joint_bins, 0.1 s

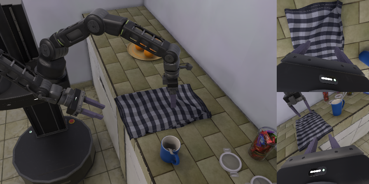R joints -43 49 4 108 -34 -17 13, 421 338 112, 27 80 -54, 92 -38 -10, 46. L joints 39 34 -17 62 -6 61 16, 427 701 90, 6 14 -99, 91 -40 0, 100. Torso joints 570. Camera 1091 252 879, -67 26 -70, 35 94 2

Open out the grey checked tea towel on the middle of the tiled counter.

124 127 123 133 125 121 119 107 127 126 126 132 131 131 140 232 128
